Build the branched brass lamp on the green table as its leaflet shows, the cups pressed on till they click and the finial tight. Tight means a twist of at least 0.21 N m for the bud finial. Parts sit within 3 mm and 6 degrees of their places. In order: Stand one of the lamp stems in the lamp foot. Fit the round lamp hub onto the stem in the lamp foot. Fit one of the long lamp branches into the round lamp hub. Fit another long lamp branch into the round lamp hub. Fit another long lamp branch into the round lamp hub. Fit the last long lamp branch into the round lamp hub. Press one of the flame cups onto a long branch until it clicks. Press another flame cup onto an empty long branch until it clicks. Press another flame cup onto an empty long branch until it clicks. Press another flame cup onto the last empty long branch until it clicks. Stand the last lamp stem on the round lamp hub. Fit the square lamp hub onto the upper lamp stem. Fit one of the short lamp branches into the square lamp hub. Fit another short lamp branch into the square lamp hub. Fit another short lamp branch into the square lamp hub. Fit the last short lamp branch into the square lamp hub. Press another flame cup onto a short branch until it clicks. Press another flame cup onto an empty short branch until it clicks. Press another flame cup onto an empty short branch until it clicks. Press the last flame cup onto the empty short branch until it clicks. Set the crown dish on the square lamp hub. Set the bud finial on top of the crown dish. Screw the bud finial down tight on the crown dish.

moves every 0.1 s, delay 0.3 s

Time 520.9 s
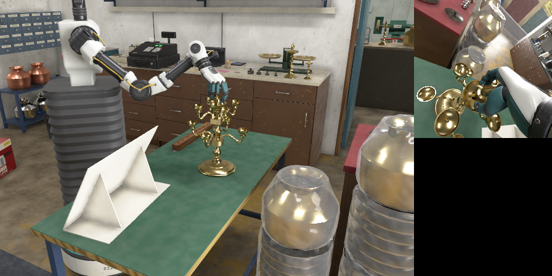C521 R510600620500600500573500432045t515517624i524576625m507577625r490541566l479539559e425594641

Ri500496500m500496500
Rt500504500i500496500m500496500
Ri500496500m500496500
Rt500503500i500496500m500496500
Rt500503500i500496500m500496500
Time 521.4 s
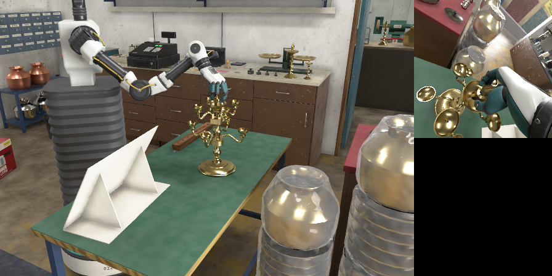C521 R510600620500600500573500432037t515521624i524572625m507573625r490541566l479539559e424594641

Rt500503500i500496500m500496500
Rt500504500i500496500m500496500
Ri500496500m500496500
Rt500499500i500501500m499500500
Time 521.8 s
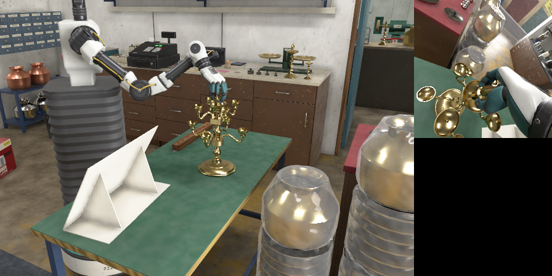C521 R510600620500600500573500432029t515524624i524567625m507568625r490541566l479539559e424594641

Rt501516496i499493498m499493497r500500498l500501499
Rt503532488i497485495m499486494r500500497l500500498
Rt505543479i497479492m499480490l501500497
Rm499480490r500500497l501500497
Rt505541479i497478491m500478490r500500497
Rl500500498
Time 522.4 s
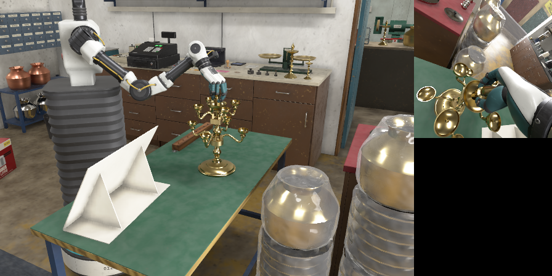C521 R510600620500600500573500432021t516528624i524564625m506565625r490541565l479539558e424594641

Rr500500497l500500498
Ri493480492l500500498
hold
Rt503542478r499501497l500501498
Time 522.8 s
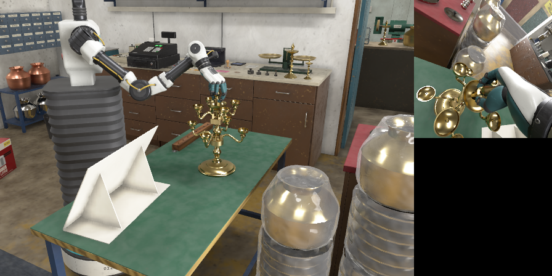C521 R510600619500600500573500432019t517529624i527562625m511564625r490540561l479539555e424594641

hold
R499498501500504500500
R499498501500512500500
R499498500500518500500m494477489r500501499l500501499
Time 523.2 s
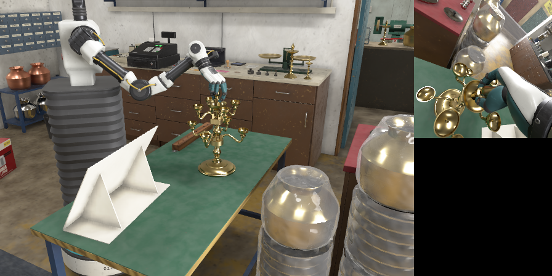C521 R510600620500600500573500432020t516529624i524562625m511564625r490541559l479539553e425594641

R498498500500521500500
R498498500500522500500t510542478i497481492m494477488
R497498499500523500500
R496498498499523500500t515542478m495475487r500501499l500501500
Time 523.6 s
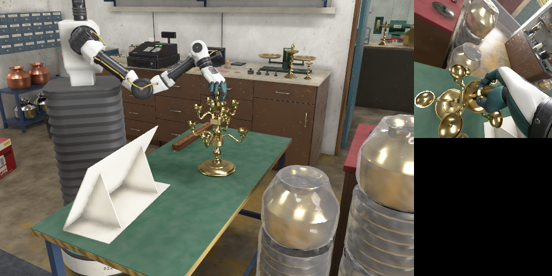C521 R510600620500600500562500422019t513529624i523562625m511565625r490541557l479540552e426593644

R496497498499524500500t517542478i498484493m500476488
R496497498500523500500
R497497498500523500500t519541479m498476488
R497497499500518501500t520541478m496474487
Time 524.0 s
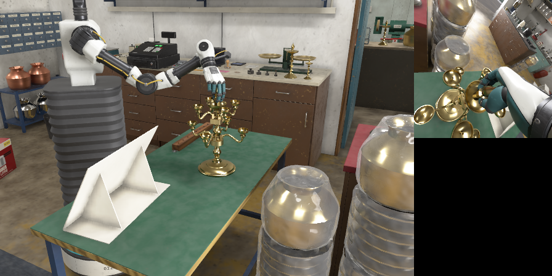C521 R511600620500600500530500405017t507530623i524560624m505565625r490542556l478542551e431587650

R497497499t522541478m494474486
Rt524541478i494485493
R496497499500502500500
hold
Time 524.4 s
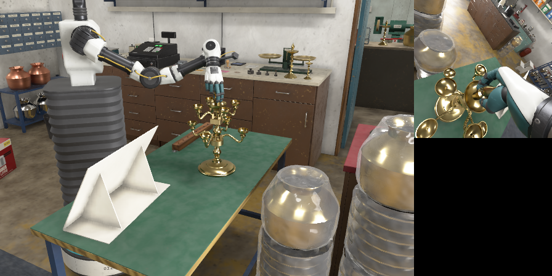C521 R511600620500600500504500400016t505531622i527558624m508566625r490543556l478542551e435581653

R497497499t524542477i493483493m496474486
hold
hold
Ri495481491
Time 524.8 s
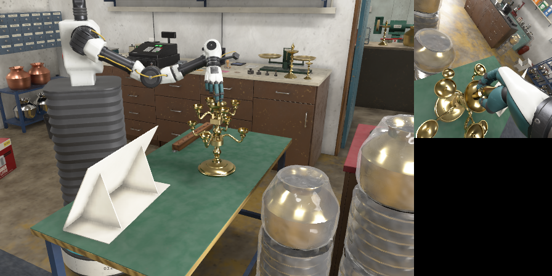C521 R510600620500600500504500400016t506531623i527559624m509565625r490543556l478542551e435581653

Rt512524492i498489496m498488495
Rt497501499i501498499m500502501
Rt496499499i500500499m500505501
Rt497497499i500502499m501507500
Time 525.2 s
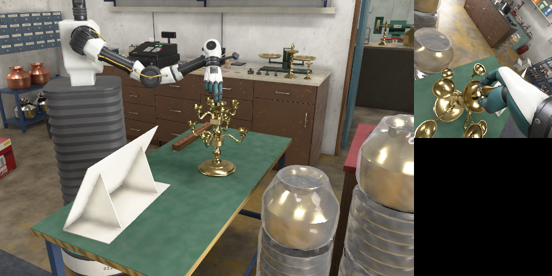C521 R510600619500600500503500400018t510530623i524562625m507563624r490543556l478542551e434581652

Rt502491500i500510500m501512500r500499502l500499501
Rt507484500i499517500m500513500r500497503l501497503
Rt508487501i499513500m499508500r500498506l500498504
Rt506494501i498507500r500499504l501498506
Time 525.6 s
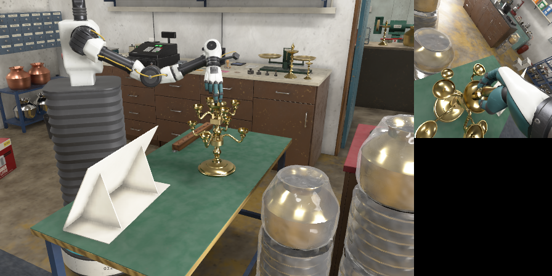C521 R510600619500600500503500400023t506527623i526563625m507567625r490543556l478542551e435581652

Rt503500501r500500503
Rt501502501i499500501r500500502l501500504
Rr500500502
Rr500500502l500500502
